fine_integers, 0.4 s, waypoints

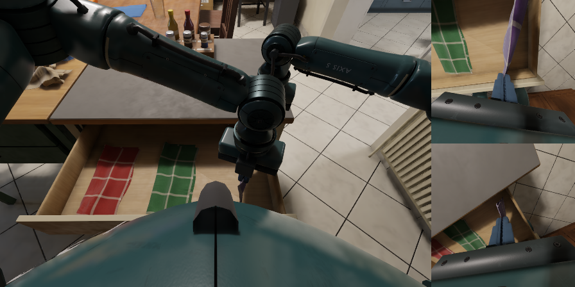R 488 -127 789, 0 0 -100, -33 -95 0, 2. L 318 -64 789, 0 0 -100, -35 -94 0, 2. Base. Head 0 52. Camera 104 0 1181, 62 0 -79, 0 -100 0
48822,-12663,78935,30971,-5185,21,197,31764,-6419,78937,-30902,5635,32,197,0,0,0,2,9078

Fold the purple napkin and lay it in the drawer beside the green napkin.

49185,-12671,77030,31334,-1994,10,308,31166,-10533,77044,-31414,2082,27,294,0,9,0,13,9078
